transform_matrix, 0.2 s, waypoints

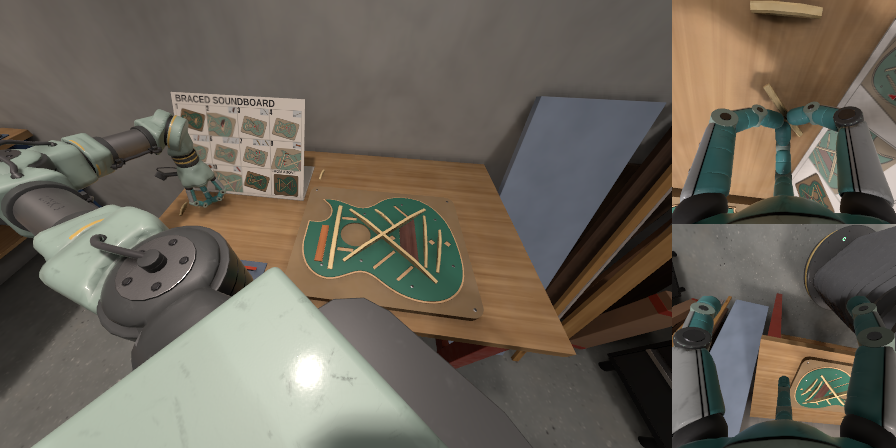R 332 -299 220, 0 0 -100, -35 94 0, 142, tips 0 -82 147, 71 41 147, -71 41 147. L 161 708 23, 0 0 -100, 10 99 0, 4, tips 0 13 134, 7 -6 132, -7 -6 132. Base. Head 45 50. Camera 77 56 529, 45 45 -77, 71 -71 0
right matrix: -0.938 -0.347 0.001 0.332 -0.347 0.938 0.003 -0.299 -0.002 0.003 -1.000 0.220; gripper: 0.142; thumb: 0.000 -0.082 0.147; index: 0.071 0.041 0.147; middle: -0.071 0.041 0.147
left matrix: -0.995 0.101 -0.002 0.161 0.101 0.995 -0.001 0.708 0.002 -0.001 -1.000 0.023; gripper: 0.004; thumb: 0.000 0.013 0.134; index: 0.007 -0.006 0.132; middle: -0.007 -0.006 0.132
base: 0.000 0.000 0.000
head: 0.785 0.870

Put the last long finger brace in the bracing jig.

right matrix: -0.938 -0.347 0.001 0.332 -0.347 0.938 0.004 -0.299 -0.002 0.004 -1.000 0.220
left matrix: -0.995 0.101 -0.004 0.161 0.101 0.995 -0.001 0.708 0.003 -0.002 -1.000 0.037; gripper: 0.000; thumb: 0.000 0.008 0.131; index: 0.004 -0.003 0.130; middle: -0.005 -0.002 0.130
